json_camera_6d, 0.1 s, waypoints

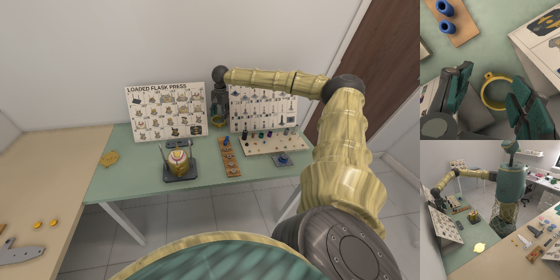R 52 -143 952, 1 73 69, -78 -43 46, 61. Base. Head -33 44. Camera 1448, 0 -72 -70
{"arm": {"position": [0.052, -0.143, 0.952], "rotation": [-0.624, 0.539, -0.565, -0.781, -0.426, 0.456], "gripper": 0.061}, "base": [0.000, 0.000, 0.000], "head": [-0.584, 0.768]}

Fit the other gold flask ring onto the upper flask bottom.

{"arm": {"position": [0.045, -0.143, 0.983], "rotation": [-0.618, 0.548, -0.563, -0.786, -0.427, 0.446], "gripper": 0.061}, "base": [0.000, 0.000, 0.001], "head": [-0.581, 0.768]}
